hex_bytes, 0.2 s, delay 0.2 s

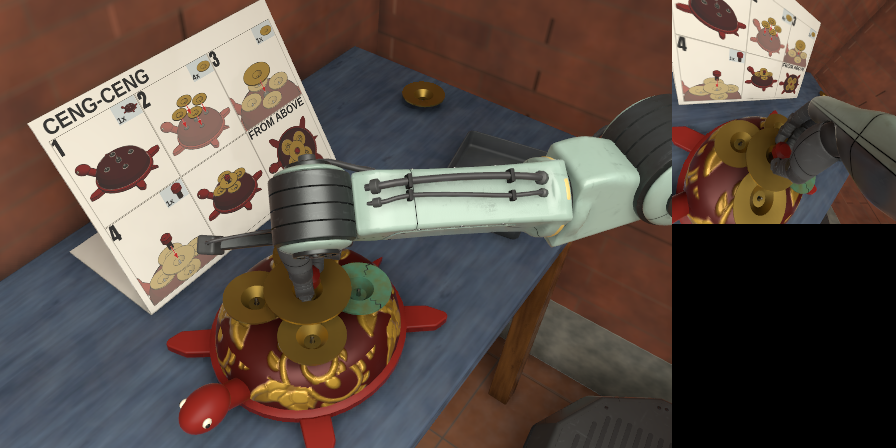R -35 614 517, 1 100 0, 2 0 100, 24, tips 20 34 148, 31 77 150, 7 77 150, -14 50 71. Camera 741, 0 71 70, 100 0 0

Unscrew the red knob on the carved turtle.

8008008007FB800438EAD800800800800800800800800800800800800
